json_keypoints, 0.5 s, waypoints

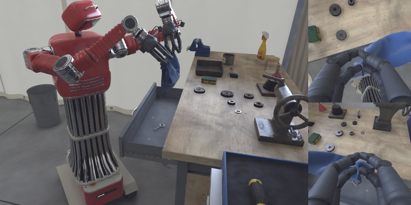R 543 275 416, 39 64 -67, 86 -52 1, 0, tips 18 -4 148, 18 6 149, -18 4 146, -18 -12 147. L 409 417 409, 30 16 -94, 45 -89 0, 0, tips 18 2 147, 18 -8 148, -18 -1 145, -18 15 146. Camera 1447 -352 744, -76 47 -45, 52 85 1
{"right": {"points": [496.9, 198.8, 495.8, 534.9, 280.4, 415.8, 552.0, 270.0, 415.9], "thumb": [18.4, -4.1, 147.5], "index": [18.4, 5.8, 148.6], "middle": [-18.4, 3.6, 146.4], "ring": [-18.4, -12.4, 146.9]}, "left": {"points": [372.2, 398.2, 522.2, 413.3, 408.0, 409.4, 404.2, 425.8, 409.4], "thumb": [18.4, 2.4, 147.4], "index": [18.4, -7.7, 147.9], "middle": [-18.4, -0.8, 145.5], "ring": [-18.4, 14.6, 145.6]}}

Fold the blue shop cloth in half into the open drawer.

{"right": {"points": [496.8, 198.7, 496.1, 534.8, 280.3, 416.1, 551.9, 269.9, 416.2], "thumb": [18.4, 14.2, 137.8], "index": [18.4, -21.5, 133.0], "middle": [-18.4, -18.3, 134.4], "ring": [-18.4, 11.0, 136.1]}, "left": {"points": [372.1, 398.2, 522.2, 413.2, 408.0, 409.5, 404.1, 425.8, 409.5], "thumb": [18.4, -14.7, 138.1], "index": [18.4, 18.0, 134.3], "middle": [-18.4, 17.8, 135.0], "ring": [-18.4, -5.5, 137.0]}}
